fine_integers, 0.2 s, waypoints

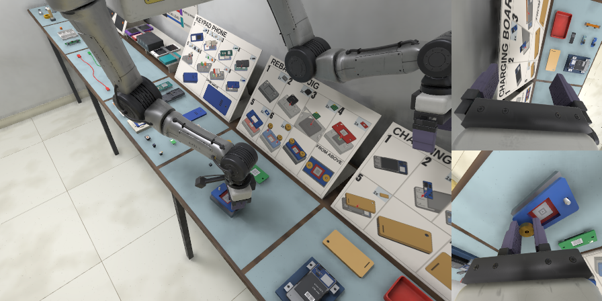R 344 -50 49, -1 -1 -100, -91 41 0, 24. L 617 274 329, 38 0 -93, 0 -100 0, 94. Base. Camera 683 -358 747, -54 43 -73, 62 79 0
34421,-5039,4927,16952,-26324,82,2431,61681,27355,32880,-30808,27,-6020,9400,0,0,0

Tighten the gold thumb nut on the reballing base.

34429,-5042,4931,16974,-26310,84,3832,61681,27334,32897,-30812,27,-6022,9400,-19,2,1
